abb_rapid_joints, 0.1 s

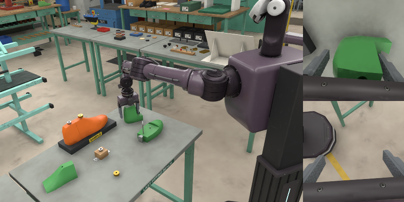R joints 100 68 -100 90 -76 31 25, 491 -305 159, 0 50 -87, 100 0 0, 110. L joints 98 46 -123 58 -69 18 111, 570 444 50, 0 1 -100, 13 -99 -1, 90. Torso joints 702. Base. Camera -671 702 820, 83 -27 -48, -33 -94 -5
T_ROB_R: MoveAbsJ [99.8,68.4,-100.5,90.4,-76.1,30.9,25.3], vmax, fine, tool0;
T_ROB_R: g_MoveTo 110.0;
T_ROB_L: MoveAbsJ [98.1,46.5,-123.4,58.2,-68.6,18.4,111.1], vmax, fine, tool0;
T_ROB_L: g_MoveTo 90.0;
Set_torso [702.4];
Set_base [0.0,0.0,0.0];

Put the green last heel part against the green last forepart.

T_ROB_L: g_MoveTo 50.0;
Set_base [0.0,-0.1,0.0];
